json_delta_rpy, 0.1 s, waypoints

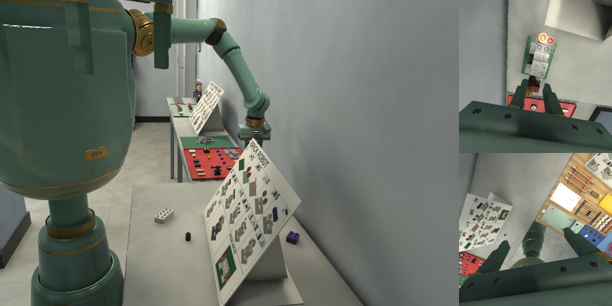R 452 -146 528, 0 0 -100, 0 -100 0, 110. L 263 560 148, 0 0 -100, -73 -68 -1, 31. Base. Camera 797 -432 567, -51 79 -34, 83 55 6

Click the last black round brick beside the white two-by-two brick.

{"right": {"position": {"x": -0.1, "y": -0.8, "z": -0.4}, "rotation": {"roll": 0.0, "pitch": -0.1, "yaw": 0.0}}, "left": {"position": {"x": -14.8, "y": -12.0, "z": 9.7}, "rotation": {"roll": 0.0, "pitch": 0.1, "yaw": 0.3}}, "base": {"forward": 0.2, "left": 0.0, "turn_left": 0.0}}
